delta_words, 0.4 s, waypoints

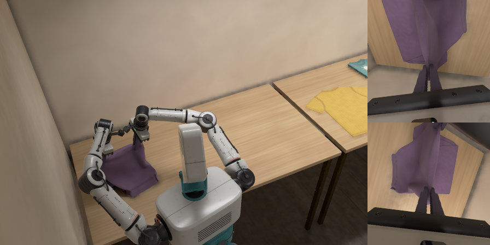R -324 1294 1301, -27 95 13, -52 -26 82, 8. L -487 1293 1200, -27 96 5, 53 19 -83, 8. Base. Camera 2278, -4 66 75, 100 6 0

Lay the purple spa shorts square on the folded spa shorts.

R left 19 down 28 away 28 tipaway 2 ccw 1 tipleft 2 close 3 L left 19 down 29 away 27 tipaway 2 tipleft 2 close 3 B500500500
